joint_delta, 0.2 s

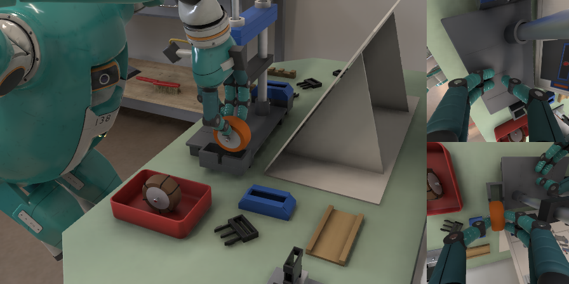R joints -8 134 48 106 129 -67 -38, 479 -224 936, 10 24 -97, 18 95 25, 18, tips 0 -18 144, 12 17 146, -12 18 146. L joints 129 37 -76 113 -96 84 76, 434 -76 869, 27 -14 -95, 83 -46 30, 11, tips 0 15 145, 12 -13 146, -12 -13 146. Torso joints 330. Camera 638 -818 1257, -26 82 -51, 96 27 -5

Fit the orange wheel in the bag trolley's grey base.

R495499505511525494501485t500519491i500485494m500486494 L496498494500494498501508t500500499i500496502m500487504
